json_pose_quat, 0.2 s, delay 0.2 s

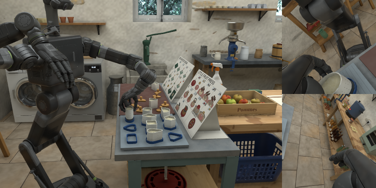R 371 -362 362, 0 0 -100, 100 0 0, 96, tips 15 -12 123, 21 106 124, 4 106 125, -13 107 122, -28 104 102. L 392 108 83, 0 -1 -100, 87 50 -1, 40, tips 14 -18 124, 24 -73 125, 6 -73 125, -10 -43 56, -22 -42 51. Base. Camera 1005 -965 587, -42 85 -32, 89 45 0
{"right": {"position": [0.371, -0.362, 0.362], "rotation": [0.001, -0.707, -0.707, 0.001], "gripper": 0.096, "thumb": [0.015, -0.012, 0.123], "index": [0.021, 0.106, 0.124], "middle": [0.004, 0.106, 0.125], "ring": [-0.013, 0.107, 0.122], "little": [-0.028, 0.104, 0.102]}, "left": {"position": [0.392, 0.108, 0.083], "rotation": [0.001, -0.500, -0.866, 0.003], "gripper": 0.040, "thumb": [0.014, -0.018, 0.124], "index": [0.024, -0.073, 0.125], "middle": [0.006, -0.073, 0.125], "ring": [-0.010, -0.043, 0.056], "little": [-0.022, -0.042, 0.051]}, "base": [0.000, 0.000, 0.000]}

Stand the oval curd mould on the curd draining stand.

{"right": {"rotation": [0.000, -0.707, -0.707, 0.001]}, "left": {"position": [0.390, 0.110, 0.084], "gripper": 0.025, "thumb": [0.016, -0.038, 0.120], "index": [0.023, -0.063, 0.123], "middle": [0.005, -0.064, 0.122], "little": [-0.021, -0.042, 0.051]}}
